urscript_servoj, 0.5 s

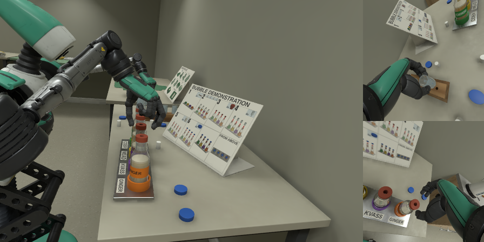R joints 123 67 -70 131 82 -102 70, 453 -209 1017, 0 0 -100, 98 -19 0, 47, tips 15 15 124, 24 78 125, 6 78 125, -10 40 66, -21 39 59. L joints 103 80 -67 74 114 -87 -54, 532 485 939, 0 0 -100, -64 77 0, 26, tips 15 -26 124, 25 -66 125, 7 -66 125, -10 -42 56, -22 -42 51. Torso joints 128. Base. Camera 385 -835 1231, 26 92 -30, 96 -24 12
servoj([2.1427, 1.1685, -1.2173, 2.2833, 1.4266, -1.7796, 1.2278]) # right
rq_move(129) # right
set_thumb([0.015, 0.015, 0.124]) # right
set_index([0.024, 0.078, 0.125]) # right
set_middle([0.006, 0.078, 0.125]) # right
set_ring([-0.010, 0.040, 0.066]) # right
set_little([-0.021, 0.039, 0.059]) # right
servoj([1.7924, 1.3950, -1.1723, 1.2832, 1.9927, -1.5106, -0.9344]) # left
rq_move(187) # left
set_thumb([0.015, -0.026, 0.124]) # left
set_index([0.025, -0.066, 0.125]) # left
set_middle([0.007, -0.066, 0.125]) # left
set_ring([-0.010, -0.042, 0.056]) # left
set_little([-0.022, -0.042, 0.051]) # left
set_torso([0.128])
set_base([0.000, 0.000, 0.0000])

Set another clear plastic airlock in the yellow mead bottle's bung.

rq_move(128) # right
set_index([0.024, 0.079, 0.125]) # right
set_middle([0.006, 0.079, 0.125]) # right
servoj([1.8350, 1.3731, -1.0970, 1.6000, 1.9305, -1.4741, -0.5460]) # left
rq_move(226) # left
set_thumb([0.017, -0.046, 0.118]) # left
set_index([0.023, -0.057, 0.122]) # left
set_middle([0.006, -0.056, 0.121]) # left
